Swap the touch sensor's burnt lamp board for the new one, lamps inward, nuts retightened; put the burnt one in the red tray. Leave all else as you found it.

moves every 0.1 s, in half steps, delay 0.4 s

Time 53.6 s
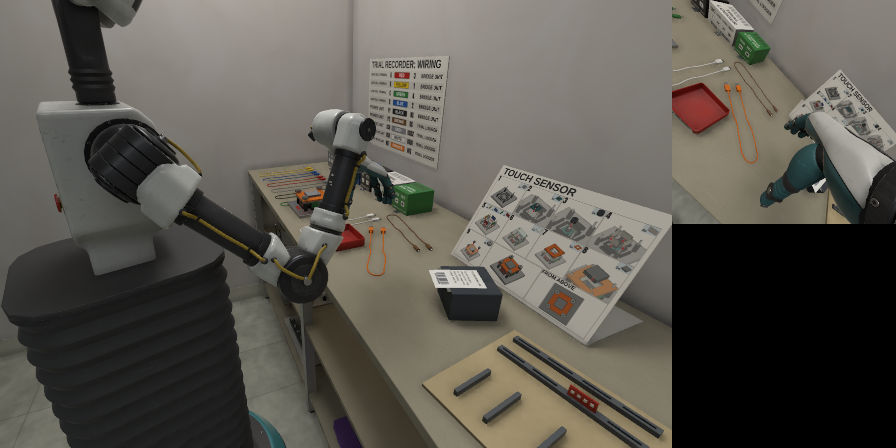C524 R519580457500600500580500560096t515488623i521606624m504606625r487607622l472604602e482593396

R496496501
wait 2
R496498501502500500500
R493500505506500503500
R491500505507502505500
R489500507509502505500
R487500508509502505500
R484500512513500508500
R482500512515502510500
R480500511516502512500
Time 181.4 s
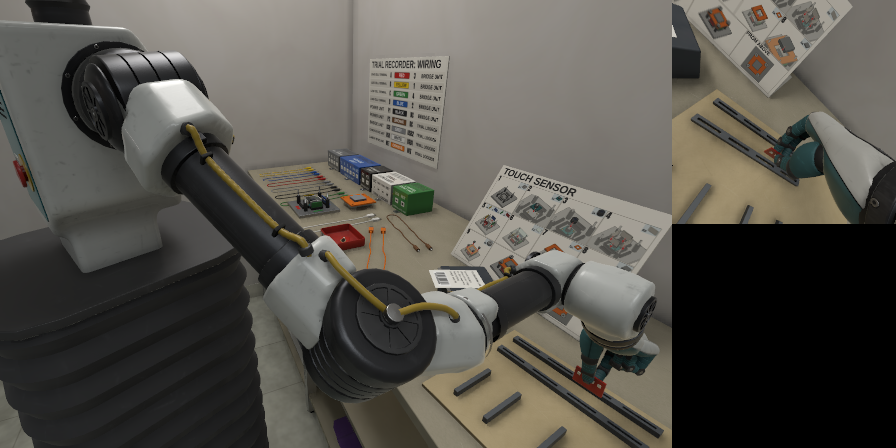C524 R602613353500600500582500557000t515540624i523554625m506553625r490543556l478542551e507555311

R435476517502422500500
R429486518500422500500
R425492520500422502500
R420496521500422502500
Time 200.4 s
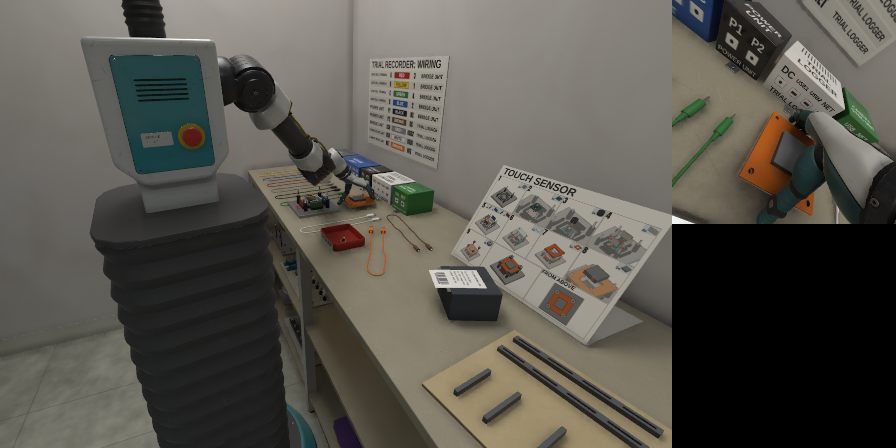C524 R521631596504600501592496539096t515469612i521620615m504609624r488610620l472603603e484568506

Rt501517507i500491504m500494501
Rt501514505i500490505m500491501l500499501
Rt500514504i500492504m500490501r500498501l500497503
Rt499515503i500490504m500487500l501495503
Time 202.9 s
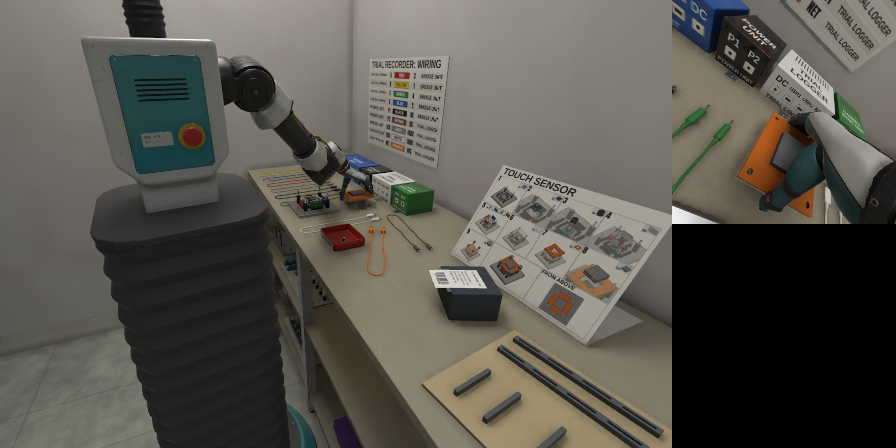C524 R520623595504600501592496538096t515484621i521609622m504604625r488606621l472602604e489567503

R396486482
R396494480500498502500
R398496480
R412508482500498500500
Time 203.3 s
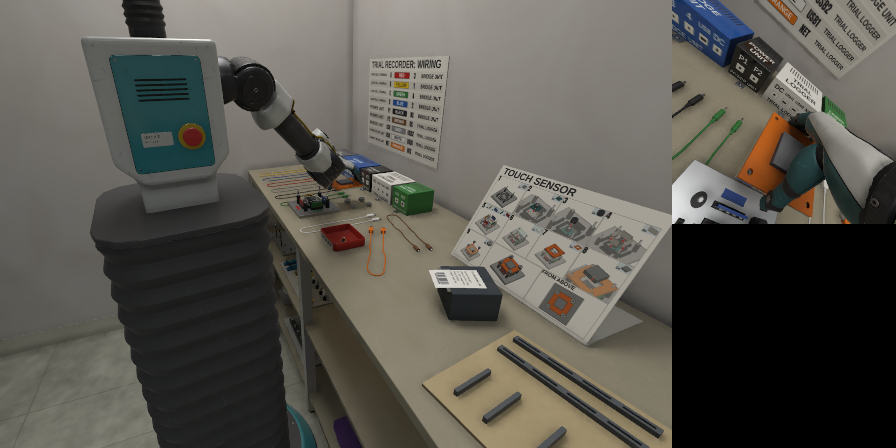C524 R503610592504600503592495539096t515484621i521609622m504604626r488607621l472602604e488570500

R425518486
R455520490
R482514496t497514503i500492503m501485501r500496501l500499501
hold
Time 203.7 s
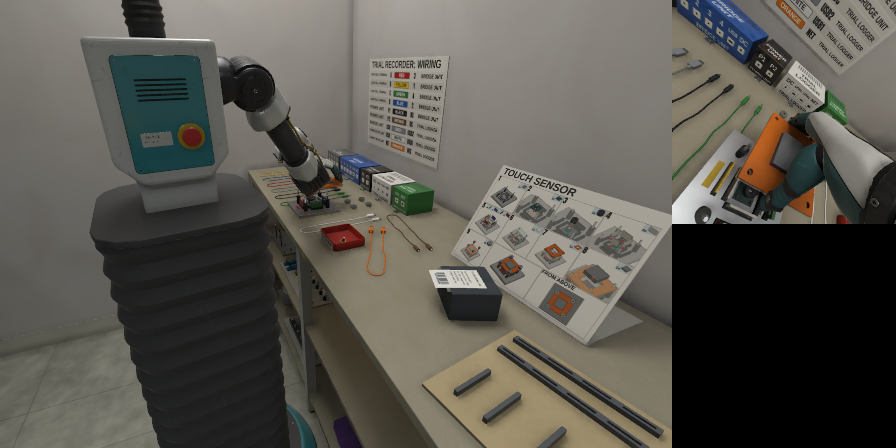C524 R483610588503600503592496540096t515484621i521609622m504604626r488607621l472602604e475577498

R500500498
hold
hold
R499498496
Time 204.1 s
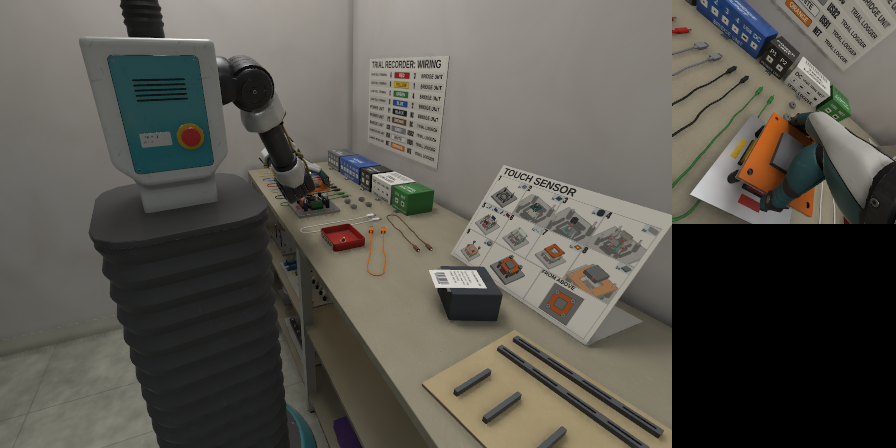C524 R476614587503600502591496541096t515484621i521610622m504604626r488607621l472602604e470579497

R499502496
R500504498
R500502498
R500500500
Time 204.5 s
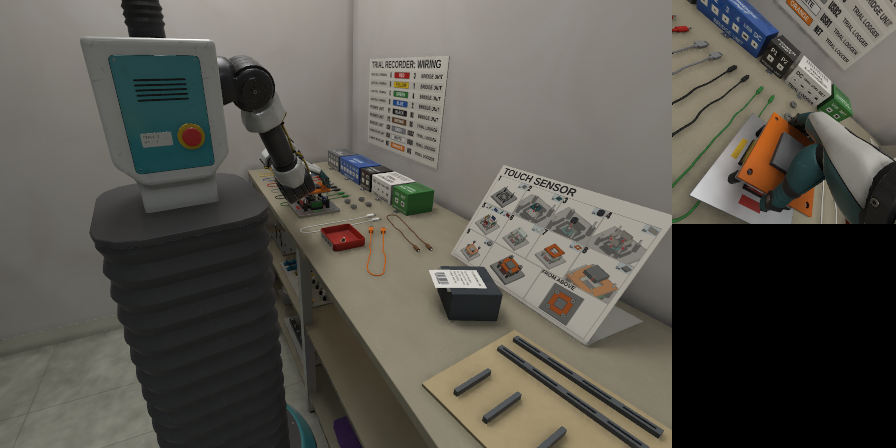C524 R476614587503600502591496541096t515484621i521610622m504604626r488606621l472601604e470580497

hold
hold
R496496497t497513502i499492502m501484500l498500500
hold
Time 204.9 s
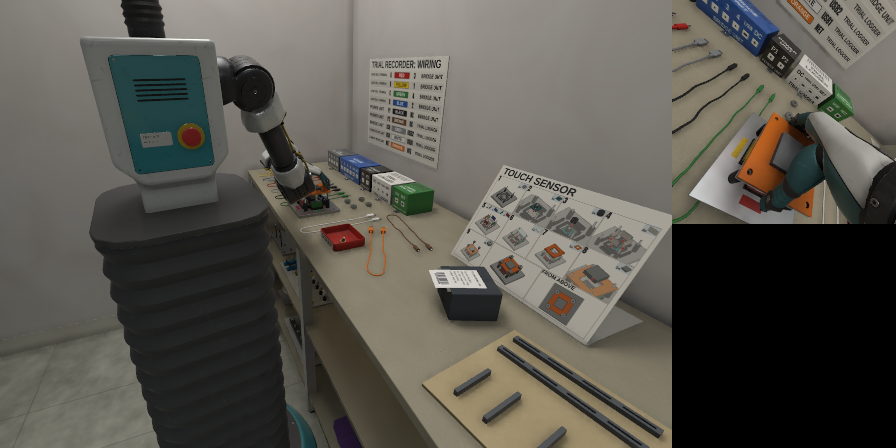C524 R476616587503600502591496541096t515484621i521610622m504604626r488606621l472601604e470580497

R497496495
R499496496
R501496496i500492503r500495502l500501499
hold
R500498498
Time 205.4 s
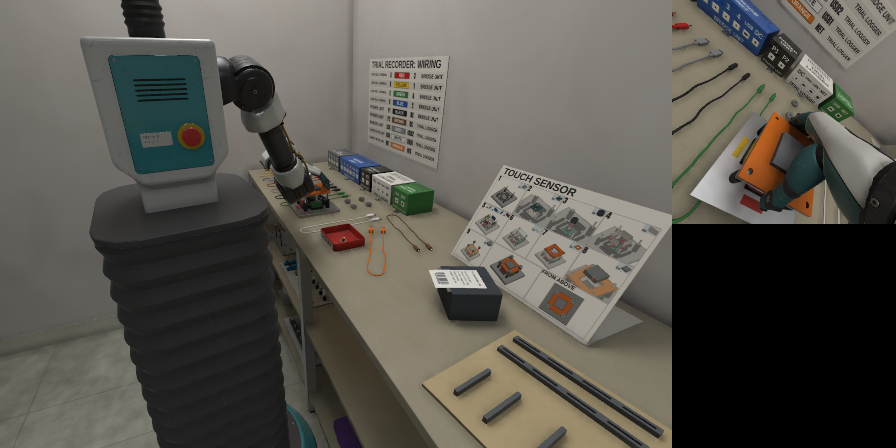C524 R476616587503600502591496541096t515485621i520609621m504604626r488607621l471600605e469580497

R498498498
hold
hold
R498502498
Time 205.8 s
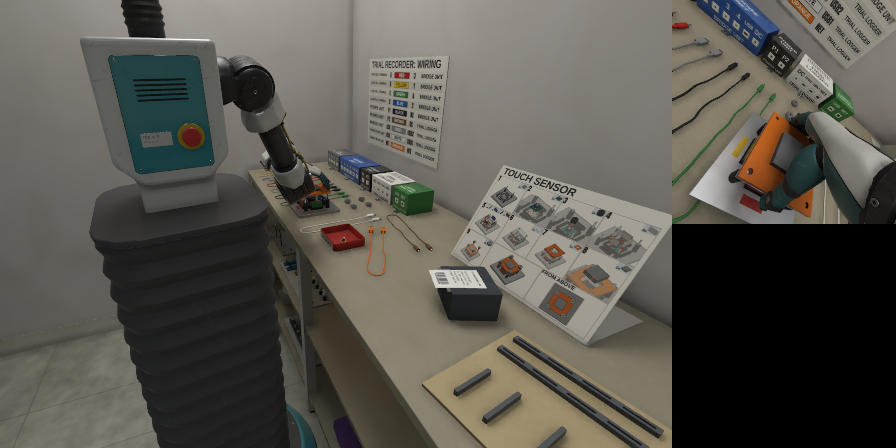C524 R476616587503600502591496541096t515485621i521610621m504604626r487606622l472599605e470580497

R498510498
R498516498
R498516498
R498514498
R499510496
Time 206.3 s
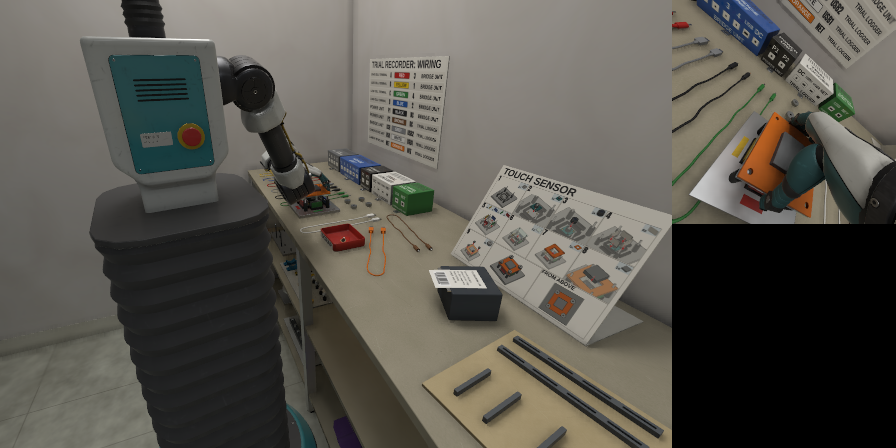C524 R476617587503600502591496541096t515485621i521609622m504604626r487606622l472599605e469580497

R498506498
R498504498t495512502i501493502l498503499
hold
hold
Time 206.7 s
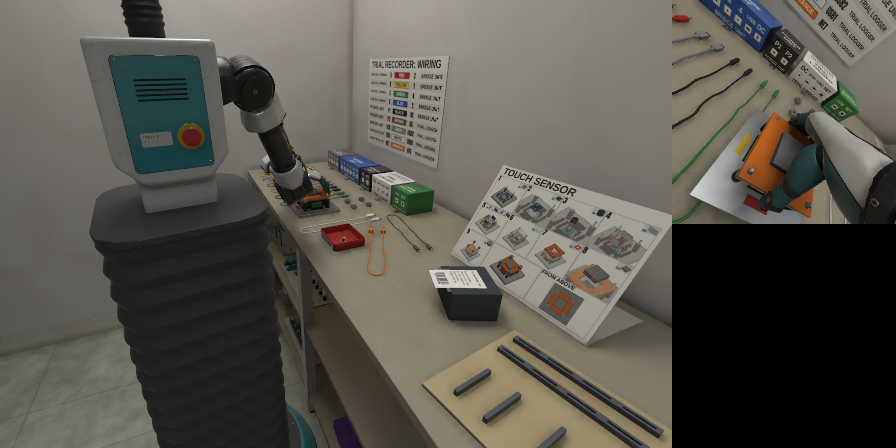C524 R476621587503600502591496541096t515485621i521609622m504604626r487606622l472599605e468580496

hold
Rt498506501i500497501m500492501r500498501l499500500
Rt501500500i500500501m500500501r500499500l500499500
Rt500498499i500502499m500502500r500502499l500502499
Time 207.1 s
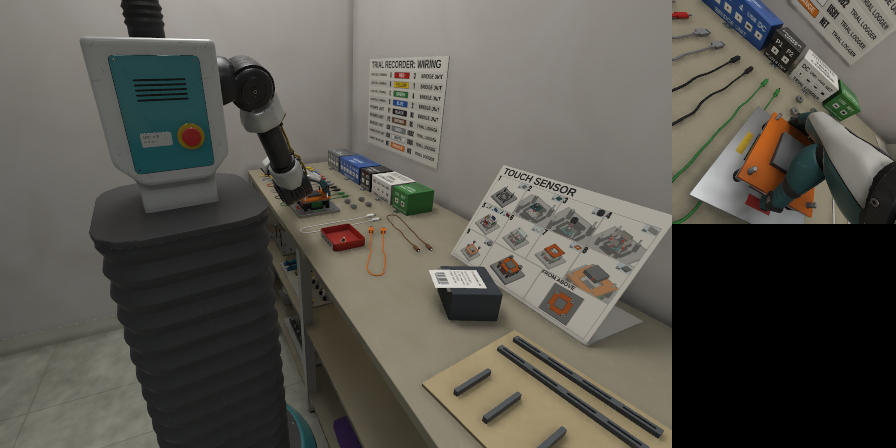C524 R476622587503600502591496541096t515485621i521609621m504604626r487607622l471601604e468581496

Rt500496498i500503497m500504498r500504498l500504498
Rt499492496i500510492m500516490r500511493l498515489
R500498498t502489494i500513491m500517488r500509494l498519485
Rt500493496i500506497m500511493r500509493l500514489
Rt498498498m500503498r500506496l501505495
R498490498t499500500l501500500
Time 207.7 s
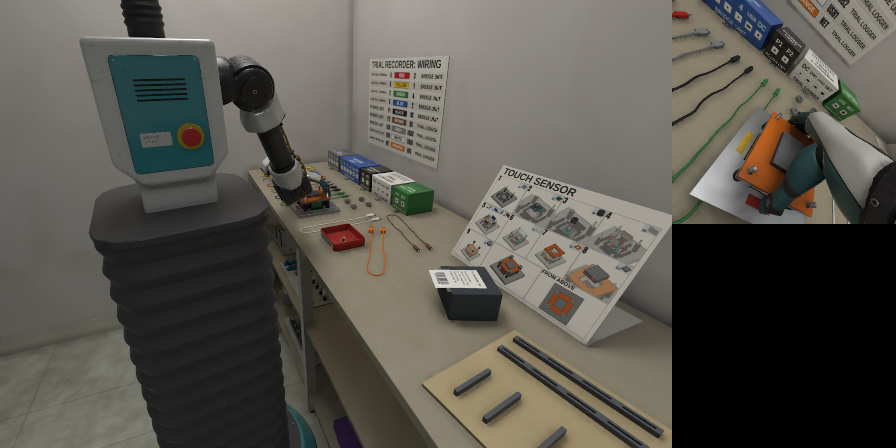C524 R476623587503600502591496541096t515479618i521614618m504611623r487612619l471606601e468581496

R498478498t500500499
R498462498
R498448500
R500444498
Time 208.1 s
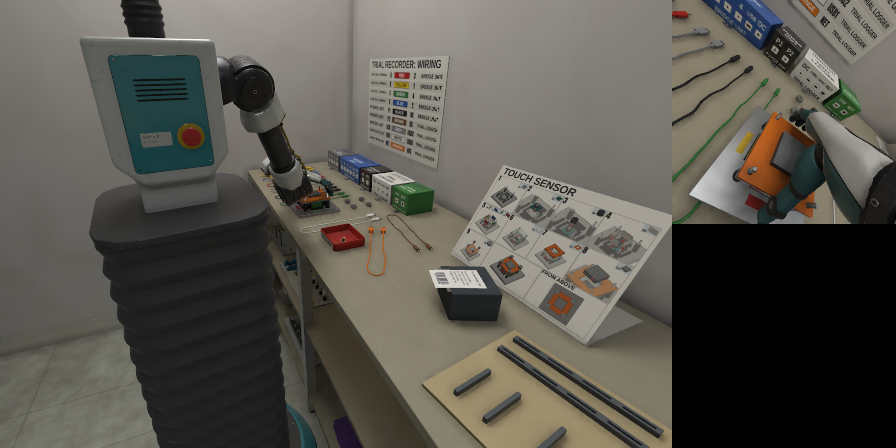C524 R476623587503600502591496541096t514473615i521621614m504622615r487621613l471618591e468581496

R500448498
R498462498
hold
hold
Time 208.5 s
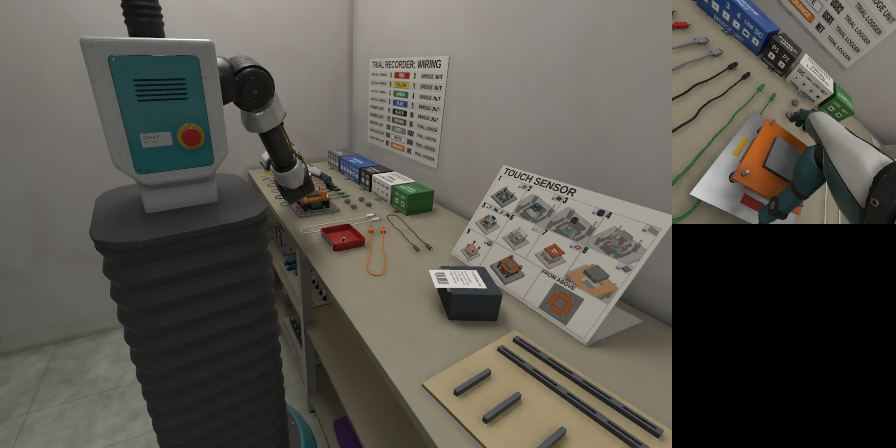C524 R476614587503600503591496541096t514473614i521620615m504622616r487622612l471618591e470580497

hold
hold
Rt502501501i500498502m500499501r500498501
Rt502505504i501494505m501495503r500476506l500493505
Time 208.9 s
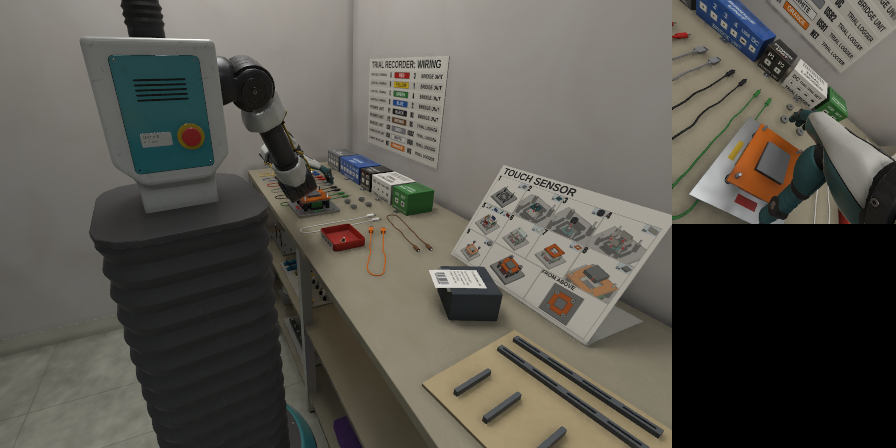C524 R476610587503600502591496541096t513473614i521620615m504622616r487622612l471618591e471579498

Rt502510507i502489508m502490507r500437494l503461515
Rt500512507i502488507m502487508r502426468l506430498
Rt500510505m501489506r503448451l507433466
Ri501495502r502481461l505463455
Rr501497482l502491473
Rl500500491
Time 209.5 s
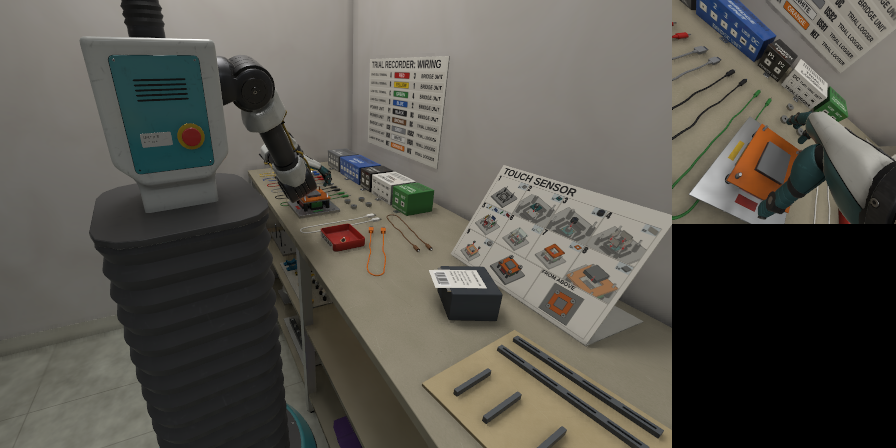C524 R476610587503600502591496541096t516480619i523613621m506615621r487574614l473592605e471579498

Rr500500498l500501497
Rr500500499l500501497
hold
hold
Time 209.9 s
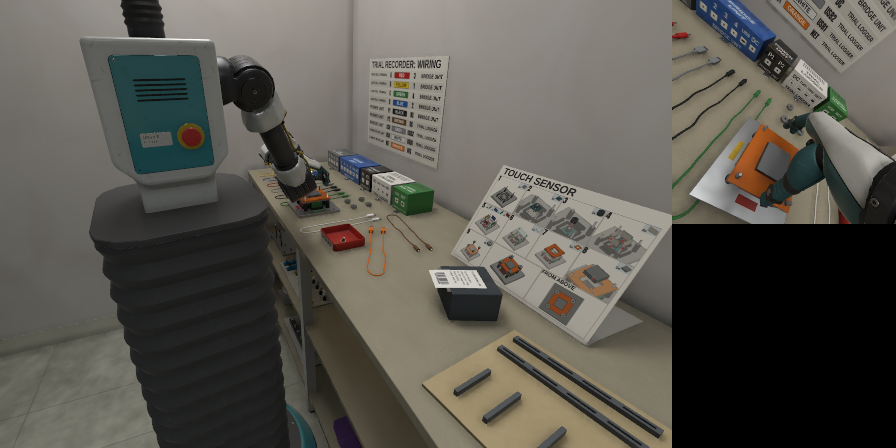C524 R476610587503600502591496541096t515488623i524606624m506606625r490540567l479539562e471579498

hold
R508492499500498500500t500512501i500490501m500492500
R518488498500494500500t500517501i500485501m500487500
R533488498500490500500i500486500m500488500
R543494498500488502500t499513500i500488500m500488500
R557496500500486502500t499515500i500487500m500488500
R564496501500482502500t500515500i500487500m500488500
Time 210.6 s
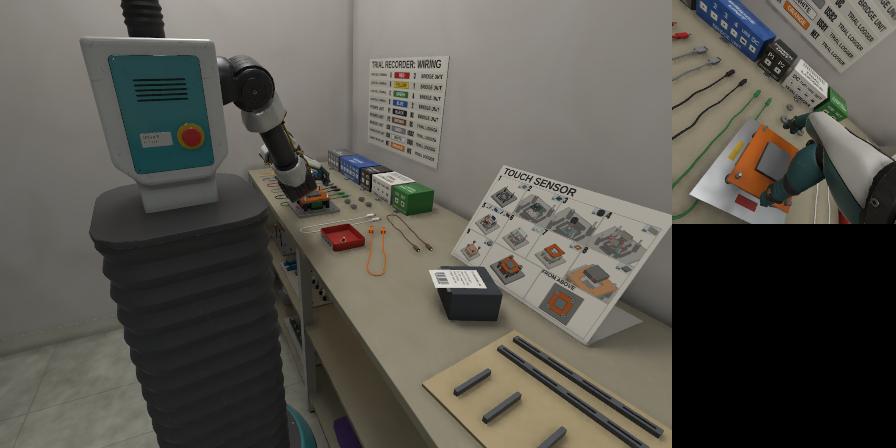C524 R476610587503600502591496541096t515491624i524603625m506604625r490540566l478539560e471579498

R569496499500480500500t500512500i500488500m500488500
R569496499500480500500t500508500i500495500m500488500
R569496499500482500500t500501500i500495500m500494500
R570494502500482500500t500502500m500495500
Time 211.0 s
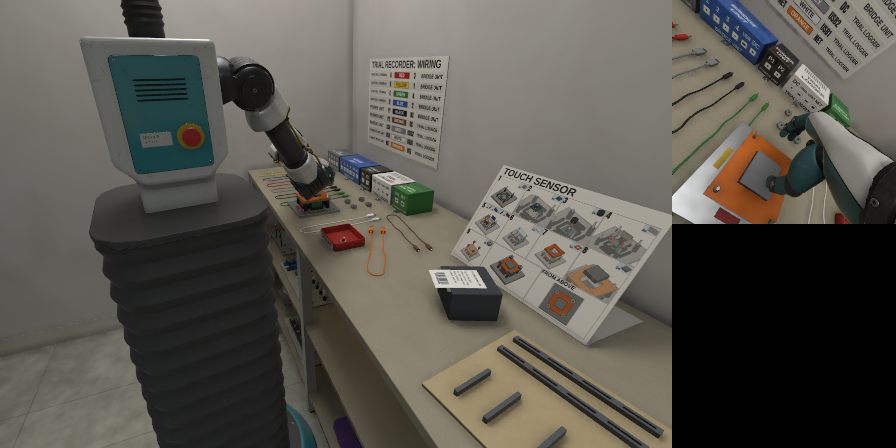C524 R486609587502600502587497549054t515514624i524581625m506585625r490540566l478539560e487574496

R568494501500480502500m500499500
R570496502500480502500t501509498i499495499m500495499r500500498l501500498
R568496501500480500500t500503500i500498500m500498500r500500499l501500500
R568498501500482500500t501510498i499494499m500494499r500500498l500500498
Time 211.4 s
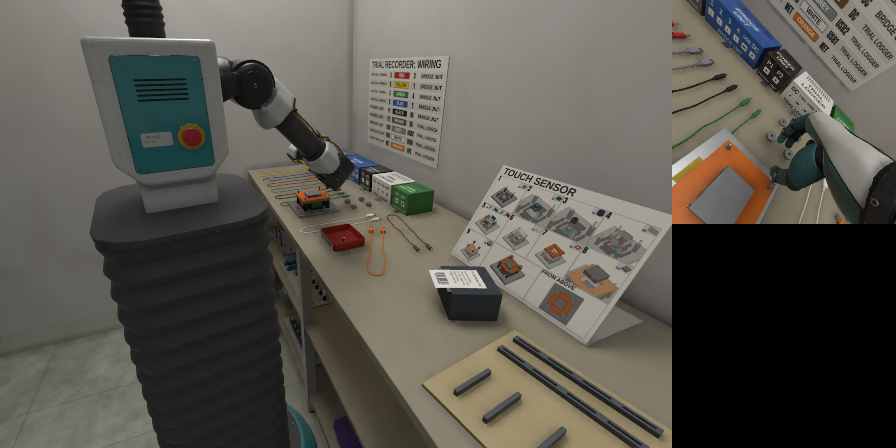C524 R499609588502600502580498560035t515522624i524573625m506573625r490540566l478539560e500566493

R566504501498482500500t500496501i500502501m500501501r500500501l500500501
R564512501498482500500
R561524500500480500500
R555534499500480500500r500500501
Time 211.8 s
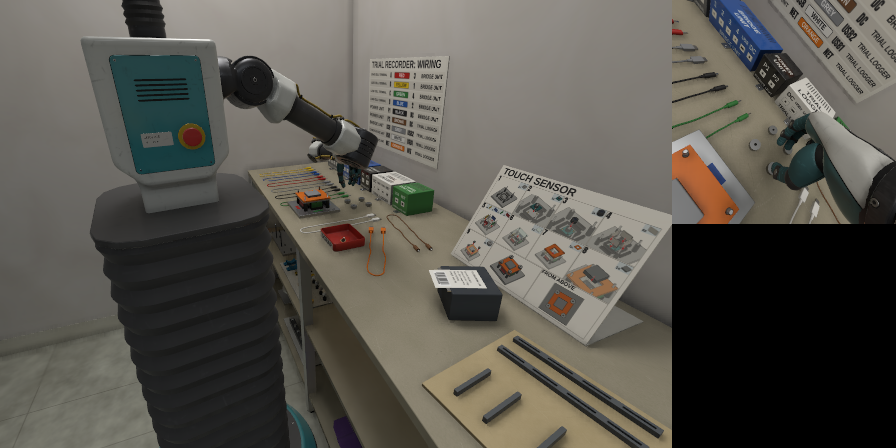C524 R515609588501600502570498571026t515527624i524568625m506569625r490540565l479539559e518546491

R541540498500484500500
R527540498500486500500
R512534498500490500500
R504524499500492500500
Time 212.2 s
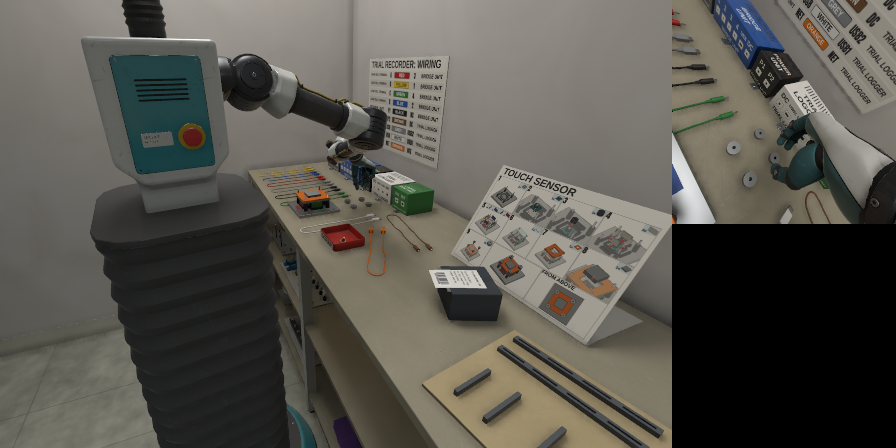C524 R526612589500600501562499579030t515525624i523570626m506570626r490540566l479539560e521540491

R498512500
hold
R498496498
hold
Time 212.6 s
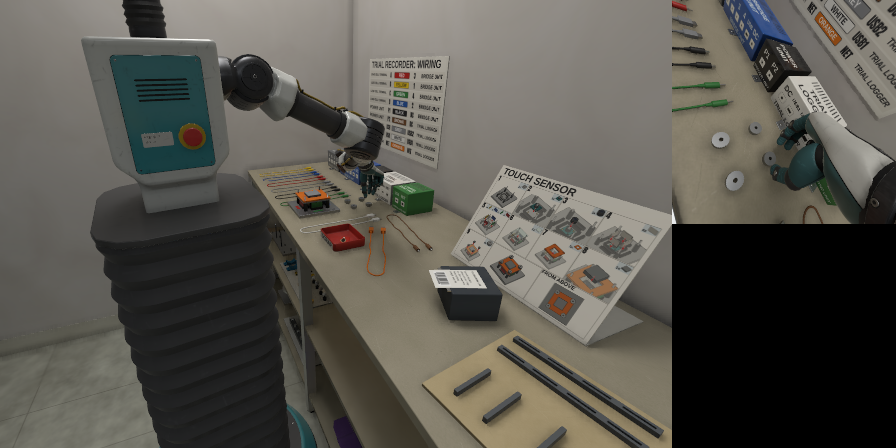C524 R533620589500600500553500585031t515524624i523570626m506570626r490540566l479539560e518547490

hold
R500508500
R500520502
R498528500
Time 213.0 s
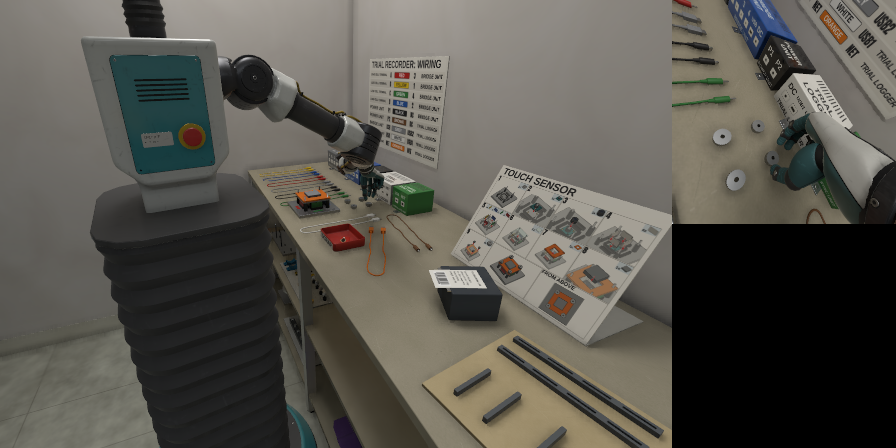C524 R533622589499600500552500586031t515524624i523570626m506570626r490540566l479539560e517549490

R498524500
R498518498
R496512497
hold
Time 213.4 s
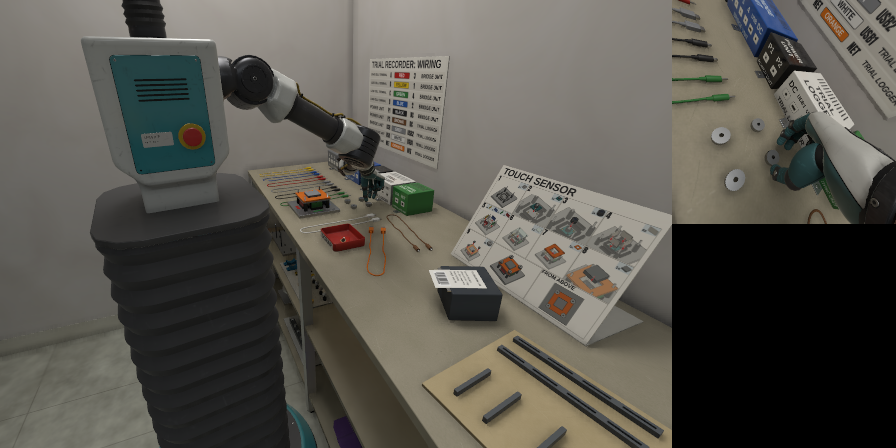C524 R533625589499600500552500586031t515524624i523570626m506570626r490540566l479539560e515552490

hold
hold
Rt500505500i500494500m500494500
hold
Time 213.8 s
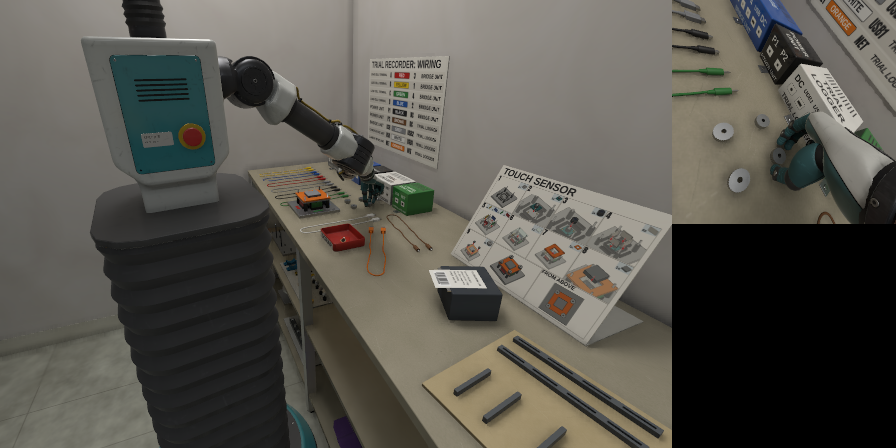C524 R533629589500600500552500586031t515524624i523570626m506570626r490540566l479539560e511556491

Rt500505500i500493500m500494500
Rt500504500i500493500m500494500
Rt500499500i500498500m500494500
Ri500499499m500494500
Rt500506498i500495498m500498498
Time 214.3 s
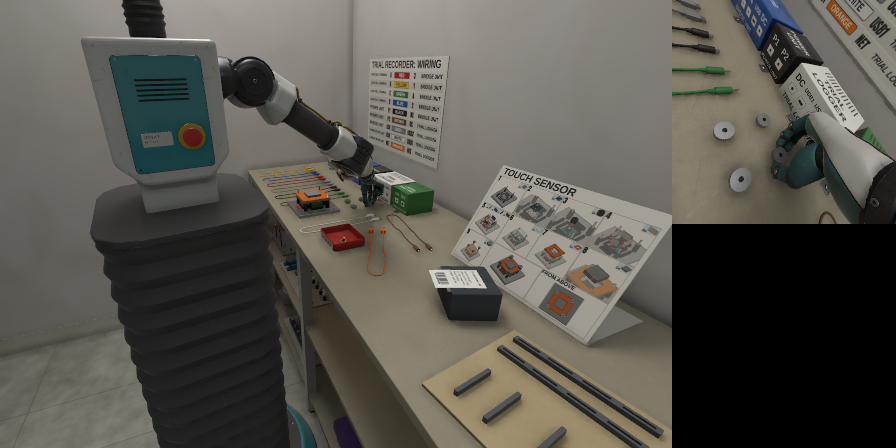C524 R533630589500600500552500586022t515528624i523565626m506565626r490540566l479539560e511557490

Rt501513497i499493498m500498498r500500497l500500498
Rl501500497
Rr500500497
Ri499493498r500500497l501500497
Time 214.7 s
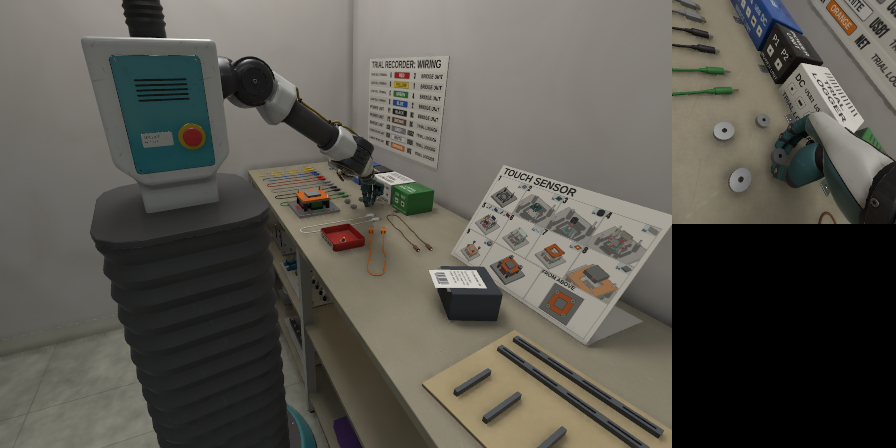C524 R533630589500600500552500586020t515526625i524562626m506560626r490540566l479539560e511557490

Rm500497498r500500497
Rm500496498r500500497l500500498
Rr500500497l500500498
Rt501511497l500500498
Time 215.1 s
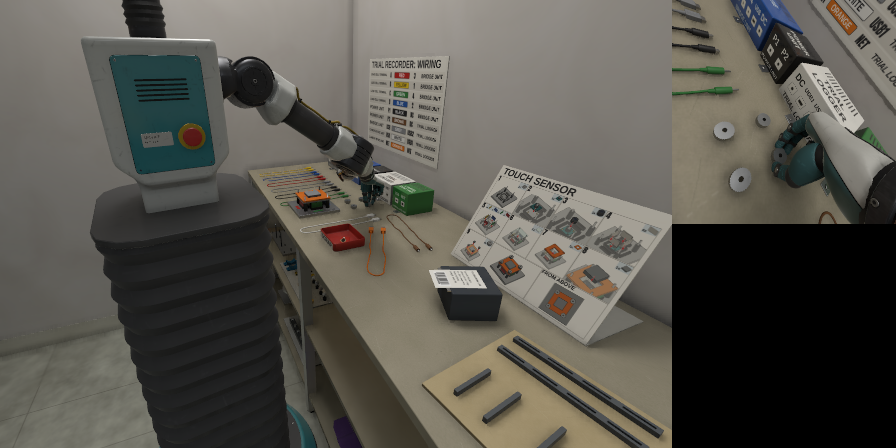C524 R533630589500600500552500586018t515528624i524562626m506561625r490540563l479539557e511557490

R498494498t501512497i499492498r500501498l500501498
R498478498r500501498l500501498
R496454499500498498500t502512497
R481420503500486498500r499501499l500501499
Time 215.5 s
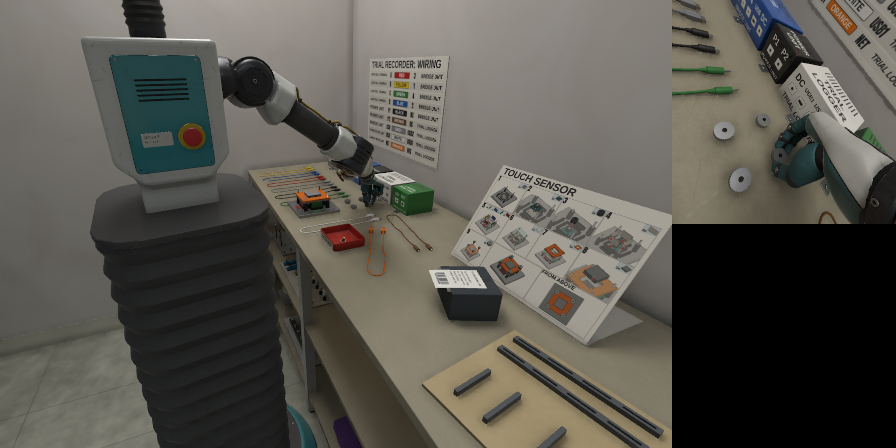C524 R533630589500600500552500586018t515528624i524562626m506561625r490540559l479540554e511557490

R456402508500472500500t502513496i498492497l500501499
R421410515500462500500t502514496i498491497m500495498r500502499
R392432519498460502500
R376460523498460502500
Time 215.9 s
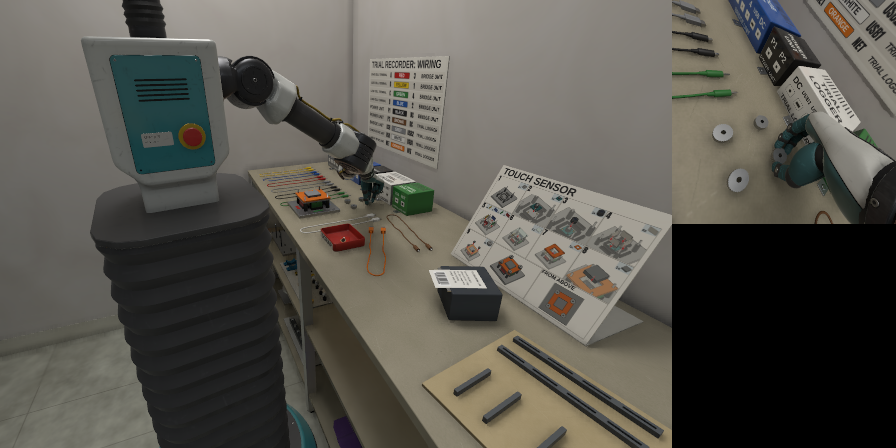C524 R533624590500600500551500586017t515529624i525561626m506561625r491541557l479541552e517549490

R367478526500460502500
R367494526500460500500
R371496527500462500500
R386498523500466500500
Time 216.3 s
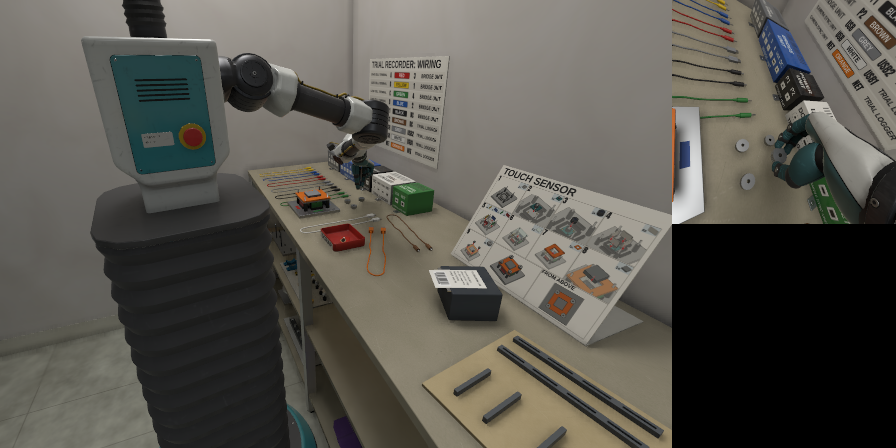C524 R517609593500600500528500596017t515529624i524561626m506561625r490542556l478541551e522536493

R409500518502472500500
R446504509502484500500t503513497r499501500
R479504503
hold
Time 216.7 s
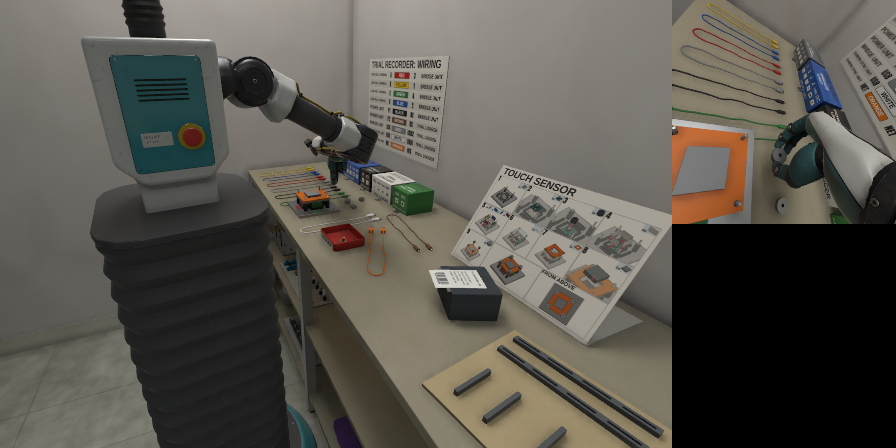C524 R495608597500600500505500600017t515529624i524561626m506561625r490542556l478541551e512552494

R502498498500500500500
Rt502514496m500497499
hold
hold
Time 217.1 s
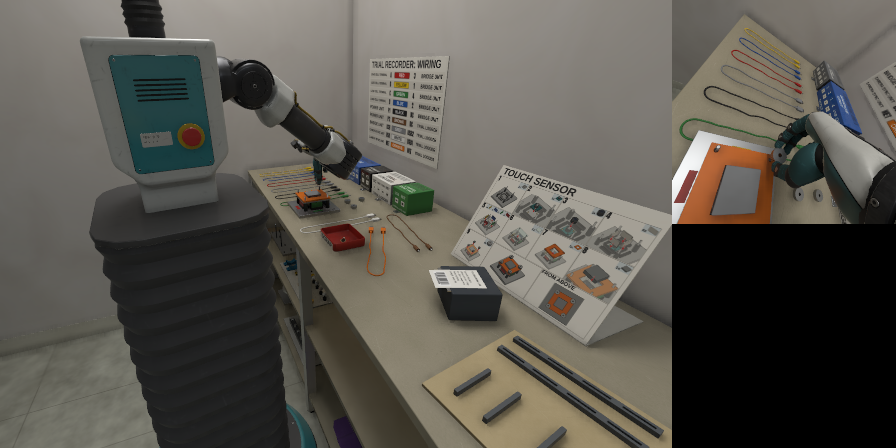C524 R482609600500600500492500600017t516529624i524561626m506560625r490543556l478541551e503561497

R500498498t503517495i497489496m499495498
R500502500t503518495i497488496m499494498
R500506500
R498506500m500495498
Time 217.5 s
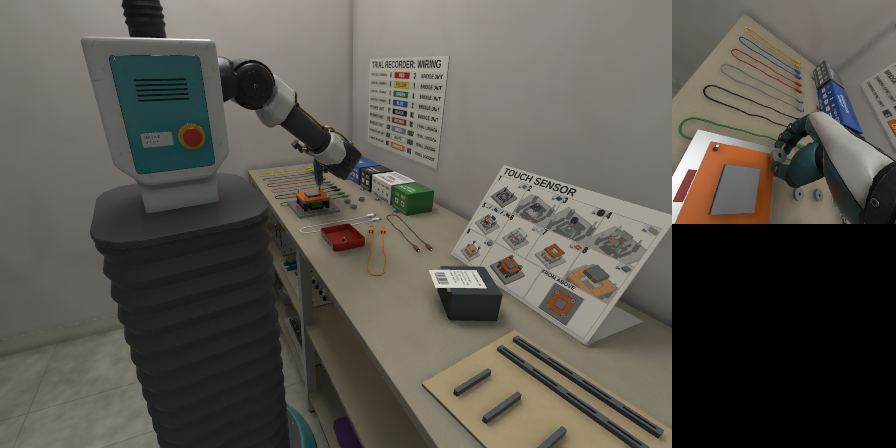C524 R483609600500600500492500600017t516529624i525562626m507561625r490543556l478541551e503561497

R498508498
R498506498
R498504498
hold
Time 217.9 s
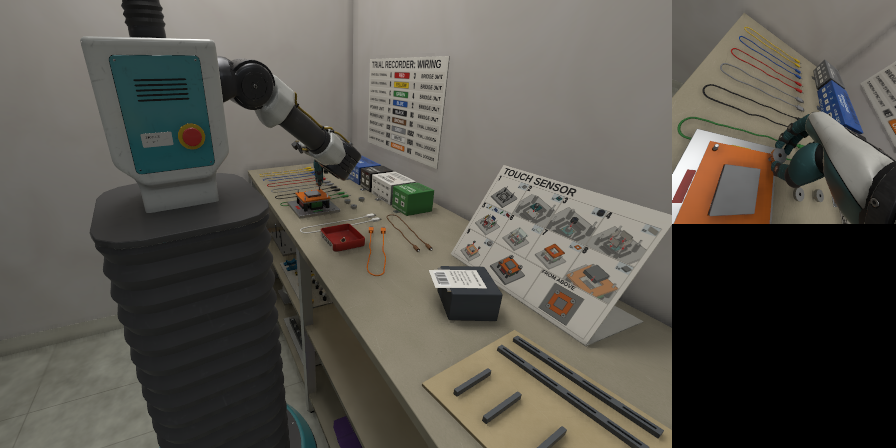C524 R483611600500600500492500600017t516529624i523562626m506560625r490543556l478541551e502562497

hold
hold
R498500498t501517495m500496498
R498504498
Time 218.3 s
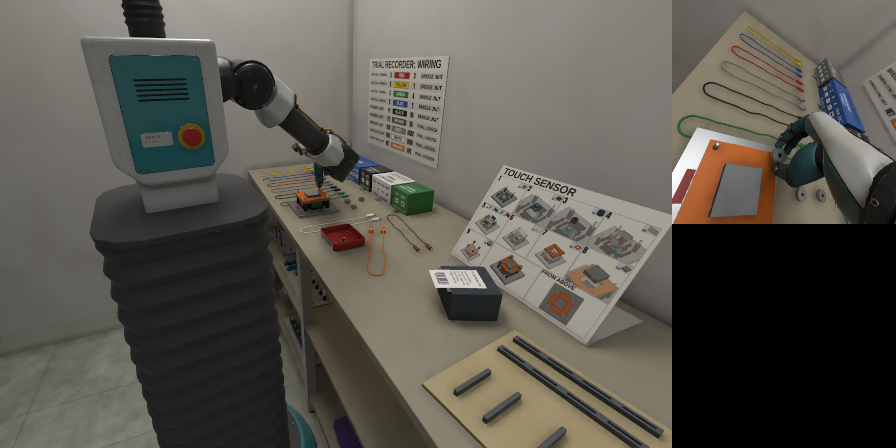C524 R483612600500600500492500600017t516529624i523562626m506560625r490543556l478541551e501563497

R498506498t501516495
R498504498500506500500
R500502498500538500500
R500498498500574500500
R501498496498600500500t502515496i499489497m500497499
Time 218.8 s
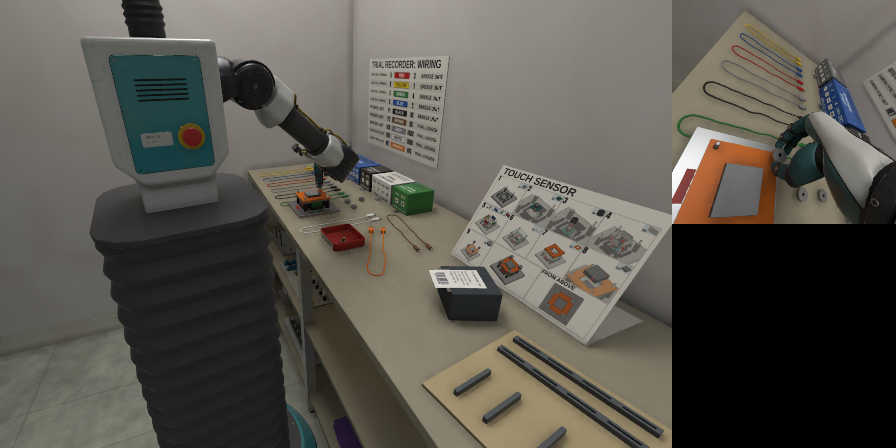C524 R483613600500600500492500600017t516529624i523562626m506560625r490543556l478541551e501563496

R499498496498612498500t502514496i499490497
R499498496500590498500t501507498i499495498m500498499
R496498497500548498500t500499500i499500500m500500499
Rt501498500i499503500m500502500
